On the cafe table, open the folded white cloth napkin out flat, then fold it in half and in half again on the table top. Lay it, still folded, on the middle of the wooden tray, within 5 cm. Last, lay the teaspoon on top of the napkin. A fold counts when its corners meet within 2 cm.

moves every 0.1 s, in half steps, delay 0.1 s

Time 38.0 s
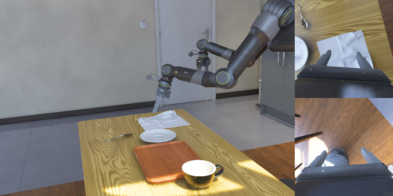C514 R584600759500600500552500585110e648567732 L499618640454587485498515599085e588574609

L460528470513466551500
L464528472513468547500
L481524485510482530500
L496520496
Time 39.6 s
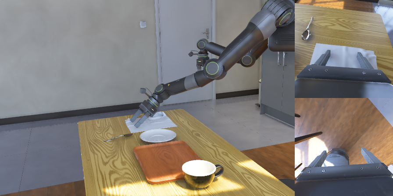C514 R584600759500600500552500585110e648567732 L472628632429568480475502597085e573560616

L512456501476536465460
L520450507474544461460
L531458514474548461460
L537470522478550461500
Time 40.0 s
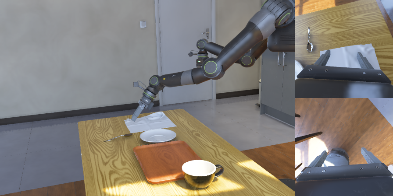C514 R584600759500600500552500585110e648567732 L475620633444582485507523597085e571560612

L542484528480552463500
L544490530482552463460
L546494529486554463465
L546498529490556465500
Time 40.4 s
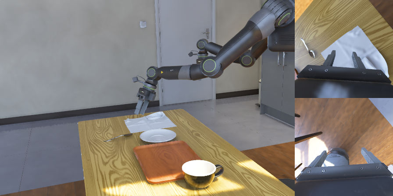C514 R584600759500600500552500585110e648567732 L483617639465593490552528581045e569557613

L544500528494556466500
L546502527496558466500
L546500529498558468500
L546500529502558470500
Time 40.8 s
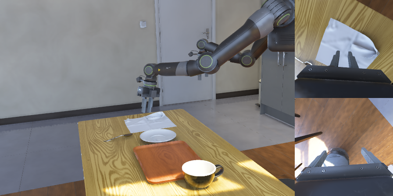C514 R584600759500600500552500585110e648567732 L493618645487599497587513548024e566552618

L537498522505546476500
hold
L508496500500504498500
hold
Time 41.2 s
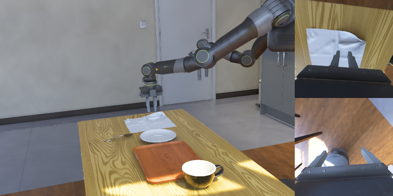C514 R584600759500600500552500585110e648567732 L498618649500600500597500524024e564548620

hold
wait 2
L508496500
hold
L508496498
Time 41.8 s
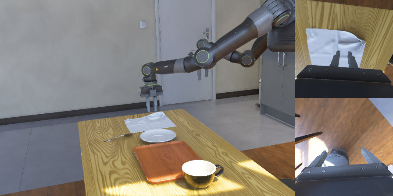C514 R584600759500600500552500585110e648567732 L498618649500600500597500524024e564548620

hold
hold
L506512498510490503500
L508526496518482507500
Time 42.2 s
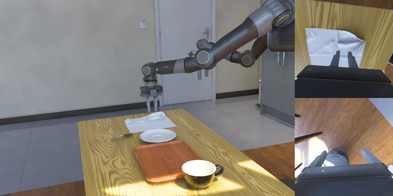C514 R584600759500600500552500585110e648567732 L498619649499600503596500527024e566551618

L508532494521478509500
L506528496520480507500
L506524498512488503500
L504518500504496502500
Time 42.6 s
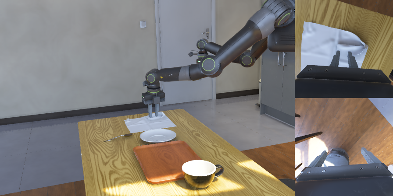C514 R584600759500600500552500585110e648567732 L499626648494599516592500540024e570557611

L504516502
L504514500
L504506498
hold
